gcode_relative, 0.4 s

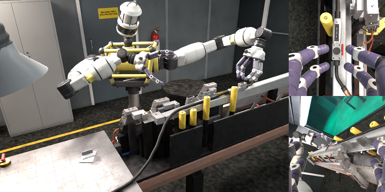R 377 330 453, 11 96 -27, 46 -29 -84, 202, tips 29 -117 235, 29 117 235, -29 117 234, -29 -116 235. L 248 928 338, 20 -31 -93, -84 -54 0, 45, tips 29 36 234, 29 -35 233, -29 -35 233, -29 35 233. Camera 1993 411 938, -91 -14 -40, -13 99 -5

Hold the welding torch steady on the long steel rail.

T2 G91 G1 X0.2 Y1.8 Z-46.1 A0.3 B-0.4 C-0.1 S49.2
T2 M100 (thumb) 0.0 -0.9 0.5
T2 M100 (index) 0.0 -1.7 -0.1
T2 M100 (middle) 0.0 -1.7 -0.1
T2 M100 (ring) 0.0 1.7 -0.1
